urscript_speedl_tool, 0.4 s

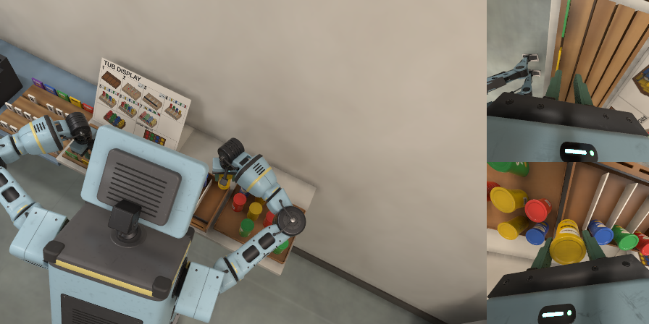R 118 1307 657, 0 100 0, -100 0 -4, 54. L -428 1396 773, 0 100 1, 43 -1 90, 24. Base. Camera 2335, 13 86 49, 99 -14 0

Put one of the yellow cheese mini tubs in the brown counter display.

speedl(in_tool([-0.017, 0.047, 0.148, -0.01, 0.00, 0.08]), a=5) # right
rq_move(148) # right
speedl(in_tool([0.000, 0.000, 0.000, 0.00, 0.00, 0.00]), a=5) # left
rq_move(199) # left
set_base([0.000, 0.000, 0.000])
